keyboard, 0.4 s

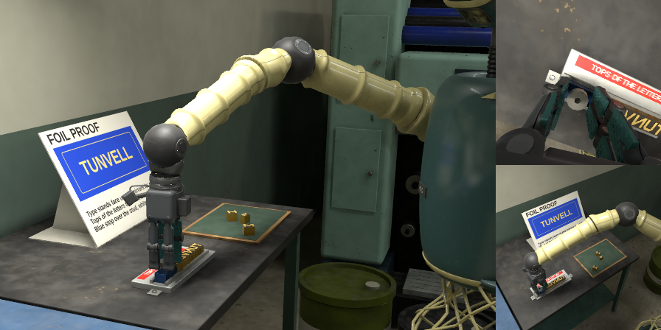R -155 475 1252, 0 100 -1, 21 1 98, 37. Base. Camera 536, 1 22 98, 100 -2 0

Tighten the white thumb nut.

> q47
